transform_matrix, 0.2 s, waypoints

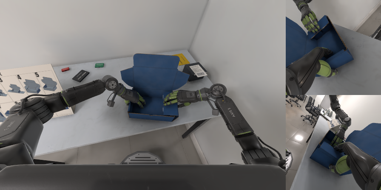R 404 -182 859, 4 38 -92, 8 92 38, 65, tips 11 27 123, 21 107 124, 4 108 125, -12 107 122, -29 100 104. L 429 65 816, 1 5 -100, 3 100 5, 70, tips 10 -27 126, 21 -109 123, 2 -115 121, -13 -109 121, -29 -105 102. Base. Head 0 55. Camera 94 0 1418, 57 0 -82, 0 -100 0
right matrix: -0.996 0.077 0.037 0.404 0.086 0.920 0.381 -0.182 -0.005 0.383 -0.924 0.859; gripper: 0.065; thumb: 0.011 0.027 0.123; index: 0.021 0.107 0.124; middle: 0.004 0.108 0.125; ring: -0.012 0.107 0.122; little: -0.029 0.100 0.104
left matrix: -1.000 0.028 0.008 0.429 0.028 0.998 0.050 0.065 -0.006 0.050 -0.999 0.816; gripper: 0.070; thumb: 0.010 -0.027 0.126; index: 0.021 -0.109 0.123; middle: 0.002 -0.115 0.121; ring: -0.013 -0.109 0.121; little: -0.029 -0.105 0.102
base: 0.000 0.000 0.000
head: 0.000 0.961

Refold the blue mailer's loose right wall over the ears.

right matrix: -0.996 0.081 0.028 0.404 0.085 0.958 0.274 -0.181 -0.005 0.276 -0.961 0.847; gripper: 0.061; thumb: 0.023 0.030 0.122; index: 0.021 0.106 0.124; middle: 0.004 0.106 0.125; ring: -0.012 0.106 0.122; little: -0.028 0.100 0.104
left matrix: -1.000 0.026 0.002 0.428 0.027 0.997 0.072 0.066 -0.001 0.072 -0.997 0.812; gripper: 0.066; index: 0.021 -0.105 0.125; middle: 0.005 -0.108 0.126; little: -0.029 -0.106 0.101
